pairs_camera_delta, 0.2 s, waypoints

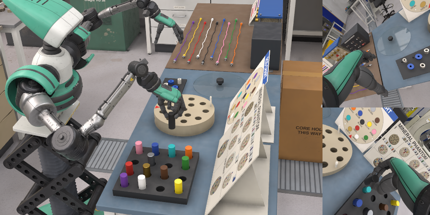R 36 24 1639, 5 86 52, 100 -7 2, 17, tips 16 30 124, 24 63 125, 6 63 125, -10 41 57, -22 41 52. L 34 -315 2179, 5 85 52, -100 1 9, 96, tips 15 12 123, 21 -106 124, 4 -106 125, -13 -107 122, -28 -104 102. Base. Camera 1039, -5 -85 -52

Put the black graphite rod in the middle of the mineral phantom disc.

R: position x=+13 y=-30 z=+50 rotation rx=-0.2 ry=-3.4 rz=-2.0 grip=-15 thumb thumb_x=+1 thumb_y=+14 thumb_z=-4 index index_x=-1 index_y=-6 index_z=-2 middle middle_x=+0 middle_y=-8 middle_z=-3 ring ring_x=+0 ring_y=+1 ring_z=-1 little little_x=+0 little_y=+1 little_z=-1 | L: position x=+0 y=+0 z=+0 | base forward=+0 left=+0 turn_left=+0.0
